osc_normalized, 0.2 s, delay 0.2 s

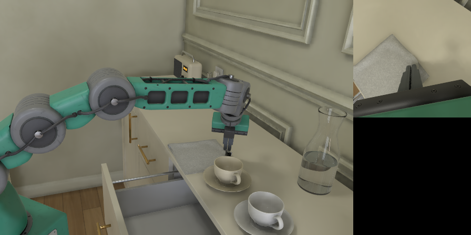R 654 -385 916, 43 10 -90, 24 -97 1, 2. Camera -287 -602 1418, 84 37 -39, 42 -91 4

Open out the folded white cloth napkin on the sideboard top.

[0.049, 0.176, 0.118, -0.057, 0.156, -0.087, 0.90]
